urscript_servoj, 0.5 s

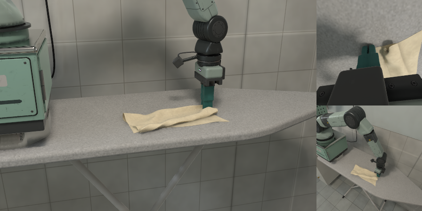R joints -4 65 6 86 -13 30 17, 534 38 893, 0 -1 -100, 1 -100 1, 2. Camera 182 -850 1248, 21 91 -35, 97 -23 -1
servoj([-0.0620, 1.1376, 0.1064, 1.4942, -0.2239, 0.5245, 0.2903])
rq_move(250)

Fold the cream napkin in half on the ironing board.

servoj([-0.0380, 1.0752, 0.1200, 1.5407, -0.2185, 0.5395, 0.2723])
rq_move(255)
